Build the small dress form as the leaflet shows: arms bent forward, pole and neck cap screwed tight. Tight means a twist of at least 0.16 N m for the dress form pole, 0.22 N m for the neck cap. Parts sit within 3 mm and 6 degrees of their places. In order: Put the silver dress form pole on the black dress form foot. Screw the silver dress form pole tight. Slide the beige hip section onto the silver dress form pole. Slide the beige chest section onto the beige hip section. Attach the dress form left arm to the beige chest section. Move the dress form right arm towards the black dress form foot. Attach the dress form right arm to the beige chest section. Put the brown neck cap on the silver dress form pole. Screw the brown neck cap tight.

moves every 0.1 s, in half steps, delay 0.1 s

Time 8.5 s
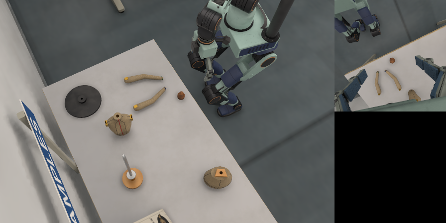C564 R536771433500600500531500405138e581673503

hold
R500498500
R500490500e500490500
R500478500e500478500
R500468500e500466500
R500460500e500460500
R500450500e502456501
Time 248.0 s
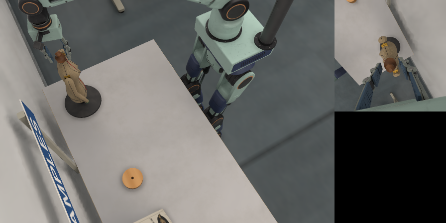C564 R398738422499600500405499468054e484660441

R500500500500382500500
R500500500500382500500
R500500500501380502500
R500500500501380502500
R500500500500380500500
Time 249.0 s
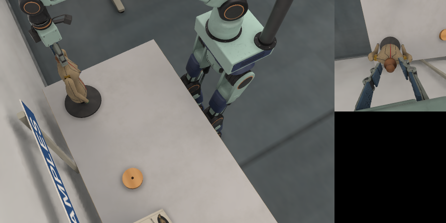C564 R398739422499600499560500420054e482661448

hold
hold
R500500500500500500460
R500500500500500500460
R500500500500500500460
R500500500500500500460
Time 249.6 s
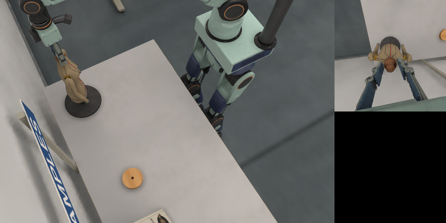C564 R398738422499600499560500420039e482660448

R500500500500500500464
hold
hold
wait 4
R501500502500518500500
R501500502500550500500
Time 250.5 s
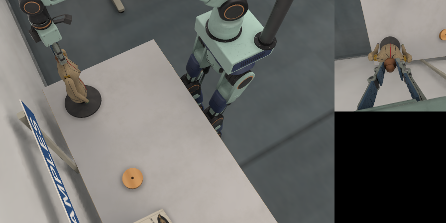C564 R398738422499600499559500419035e482660448

R500500500500572500500
R500500500500578500500
R500500500500578500500
R500500500500580500500
R500500500500582500500
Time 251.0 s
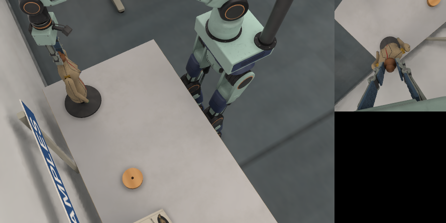C564 R398738422499600500496500400035e483660446

R500500500500580500500
R500500500500580500500
R501500502500580500500
R501500502498580501500
R500500500498580501500
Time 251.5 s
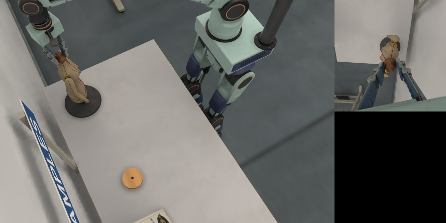C564 R398739422499600500428500430035e483660442

R500500500499580498500
R500500500500580500500
R502500499498578501500
R500500500498578501500
R500500500500578500500
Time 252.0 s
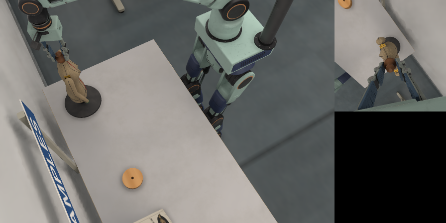C564 R398739422500600500400500498035e484660439

R500500500500580500500
R500500500500580500500
R500500500500580500500
R502500499500580500500
R500500500500562500500
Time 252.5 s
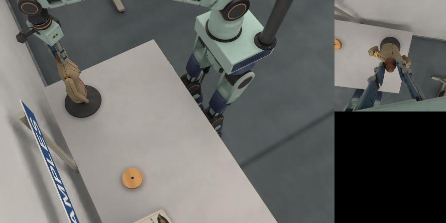C564 R398739422500600500425500566035e484661436

R500500500500530500500
hold
hold
R500500500500500500519
hold
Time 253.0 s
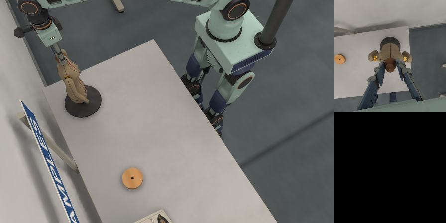C564 R398739422500600500440500580035e485661435

hold
hold
hold
hold
R500500500500474500500
R500500500500426500500
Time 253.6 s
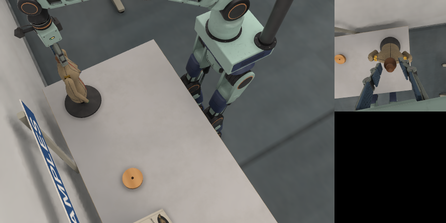C564 R398739422500600500441500580054e485661435

R500500500500390500500
R500500500500380500500
R498500501501382502500
R500500500501380502500
R500500500500380500500
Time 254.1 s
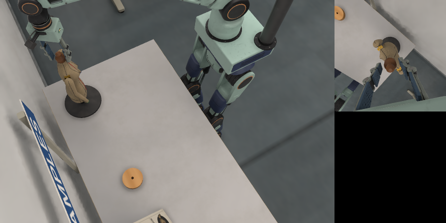C564 R398739422499600500400499501054e484660438

R500500500500378500500
R500500500502380499500
R502500499502380499500
R500500500500382500500
R498500501500380500500
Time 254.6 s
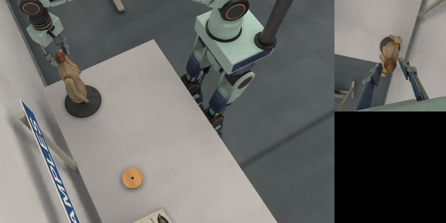C564 R398739422499600500455500411054e483660443

R498500501500378500500
R502502499500380500500
R500500500500406500500
R500498500500456500500
R500500500500488500500
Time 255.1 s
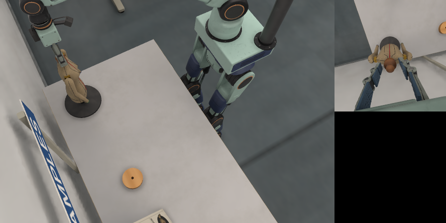C564 R398739422499600499555500417054e482660447

hold
hold
hold
R500500500500500500460
R500500500500500500460
R500500500500500500460
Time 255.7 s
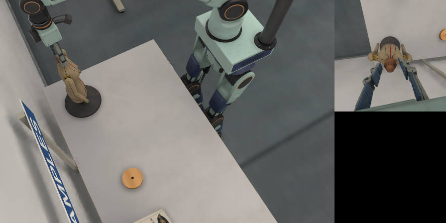C564 R398738422499600499560500420051e482660447

R500500500500500500460
R500502500500500500464
hold
hold
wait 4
R500500500500518500500
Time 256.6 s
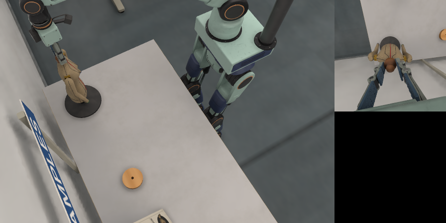C564 R398738422499600499560500420035e482660447

R500500500500550500500
R500502500500572500500
R500502500500578500500
R500500500500580500500
R500500500500580500500
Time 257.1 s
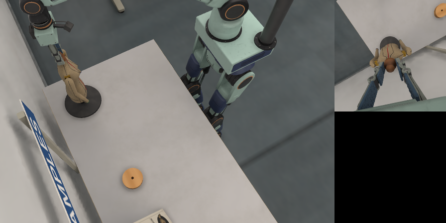C564 R398738422499600500517500401035e483659445

R500500500500578500500
R500500500500580500500
R500500500499580498500
R500500500499580498500
R500500500500580500500
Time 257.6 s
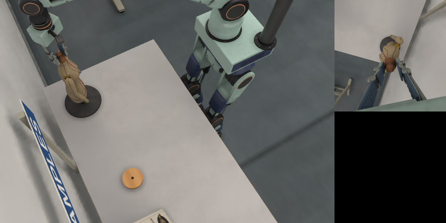C564 R398739422499600500446500416035e484660442

R500500500500580500500
R500500500498578501500
R500500500498580501500
R500500500500580500500
R500500500500580500500
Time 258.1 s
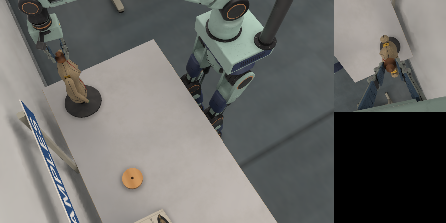C564 R398739422500600500403500476035e484660439

R500500500500578500500
R500500500500580500500
R500500500500580500500
R500500500500580500500
R500500500500580500500
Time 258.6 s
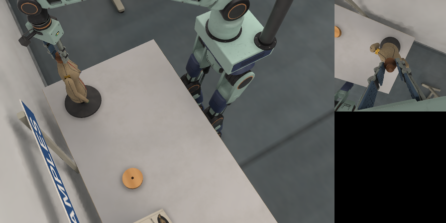C564 R398739422500600500412500548035e484661436

R500500500500562500500
R500500500500530500500
hold
hold
R500500500500500500519
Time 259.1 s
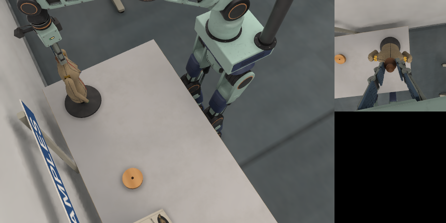C564 R398739422500600500441500580035e485662434

hold
hold
hold
hold
hold
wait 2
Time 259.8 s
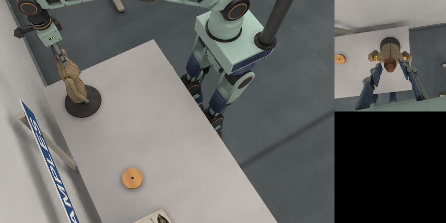C564 R398739422500600500440500580054e485662434

hold
R500500500500474500500
R500500500500426500500
R500500500500392500500
R500500500500380500500
R500500500500378500500
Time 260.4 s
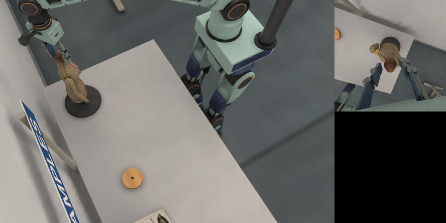C564 R398739422500600500406500535054e484661436

R498500501501378502500
R500498500501380502500
R500498500500382500500
R500500500500380500500
R500502500500380500500
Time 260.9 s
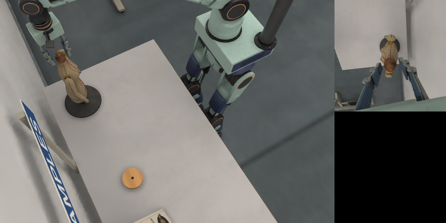C564 R398738422499600500428499430054e484660440

R502500499500380500500
R500500500500380500500
R500500500500380500500
R500500500503382500500
R500500500501408502500
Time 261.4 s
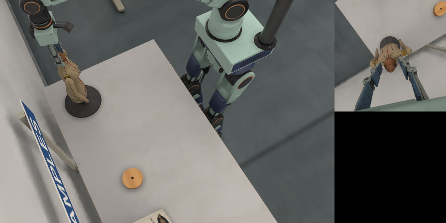C564 R398739422499600499532500405054e483659445

R500500500500454500500
hold
hold
hold
hold
R500500500500500500460
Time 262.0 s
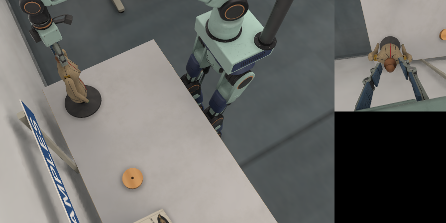C564 R398739422499600499560500420054e483659446

R500500500500500500460
R500500500500500500460
R500500500500500500460
R500500500500500500465
hold
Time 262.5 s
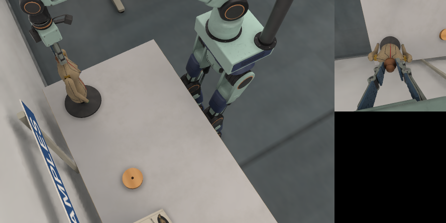C564 R398739422499600499560500420035e483659446

hold
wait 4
R500500500500518500500
R500500500500550500500
R500500500500572500500
R500500500500578500500
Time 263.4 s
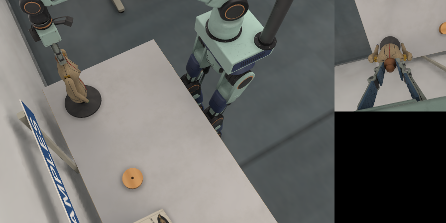C564 R398739422499600499545500411035e483659446

R500500500500580500500
R500500500500580500500
R500500500499578498500
R500500500497580500500
R500500500498580501500
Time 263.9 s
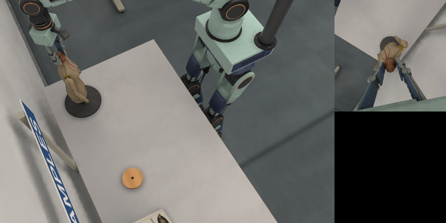C564 R398739422499600500473500404035e484660442

R500500500500580500500
R500500500500580500500
R500500500498580501500
R500500500498580501500
R500500500500578500500
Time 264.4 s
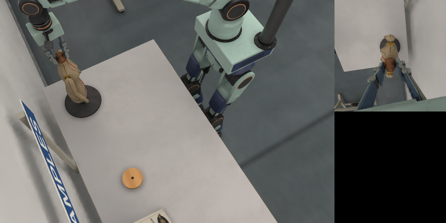C564 R398739422499600501414500448035e484660439

R500500500500580500500
R500500500500580500500
R500500500500580500500
R500500500500578500500
R500500500500580500500
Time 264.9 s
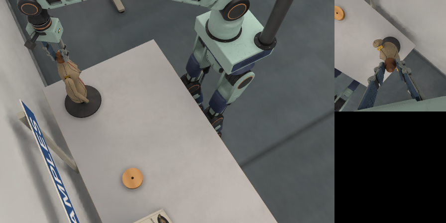C564 R398739422500600501402500520035e484661436

R500500500500578500500
R500500500500580500500
R500500500500562500500
R500500500500530500500
hold
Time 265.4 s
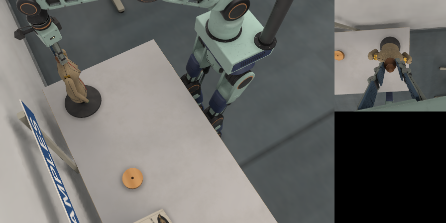C564 R398739422500600501438500578035e484663433

hold
R500500500500500500519
hold
hold
hold
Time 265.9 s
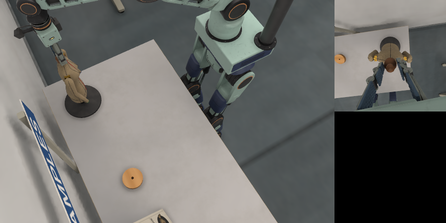C564 R398739422500600501440500580046e484663433

hold
hold
R500500500500474500500
R500500500500426500500
R500500500500392500500
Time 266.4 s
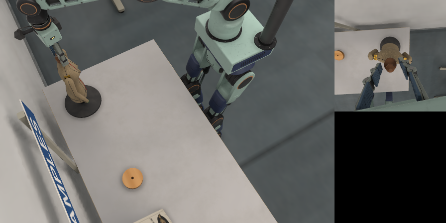C564 R398739422500600501429500571054e484662433

R501500502500380500500
R500500503501380502500
R500500500501378502500
R499498498500380500500
R499500498500382500500
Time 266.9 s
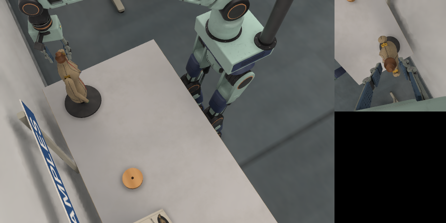C564 R398739422499600501405499468054e485660437

R498502501500380500500
R501500502500382500500
R501500502500382500500
R502500499501380502500
R500498500501382502500
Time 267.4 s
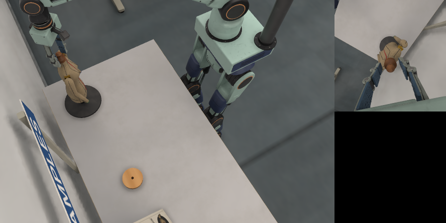C564 R398739422498600499488499401054e484659442

R499498498502380499500
R500500500502408499500
R500502500500454500500
hold
hold
